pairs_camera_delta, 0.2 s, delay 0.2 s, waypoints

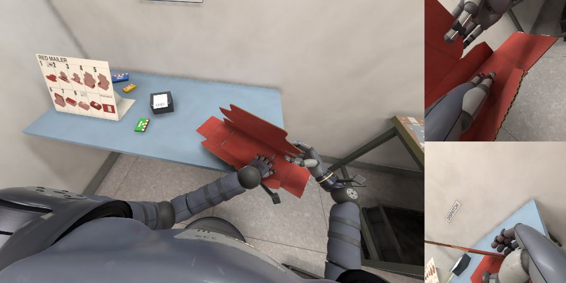R 302 38 559, -94 -27 22, 34 -82 45, 44, tips 15 17 124, 21 76 126, 4 76 125, -13 77 121, -27 79 109. L 204 158 651, 0 50 87, -73 60 -34, 30, tips 55 -104 74, 27 -143 96, 4 -154 102, -18 -145 97, -40 -123 85. Base. Camera 1406, 0 -58 -82

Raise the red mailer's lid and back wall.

R: position x=+16 y=-24 z=+4 rotation rx=-6.8 ry=-4.4 rz=+3.1 grip=-1 thumb thumb_x=+0 thumb_y=+0 thumb_z=+0 index index_x=+0 index_y=-1 index_z=+0 middle middle_x=+0 middle_y=+0 middle_z=+0 ring ring_x=+0 ring_y=-2 ring_z=+0 little little_x=+0 little_y=+0 little_z=+0 | L: position x=-3 y=+8 z=+8 rotation rx=-2.7 ry=-2.9 rz=+1.4 grip=-14 thumb thumb_x=+0 thumb_y=+0 thumb_z=+0 index index_x=+0 index_y=+0 index_z=+0 middle middle_x=+4 middle_y=+19 middle_z=+17 ring ring_x=+0 ring_y=+0 ring_z=+0 little little_x=+0 little_y=+0 little_z=+0 | base forward=+0 left=+0 turn_left=+0.0
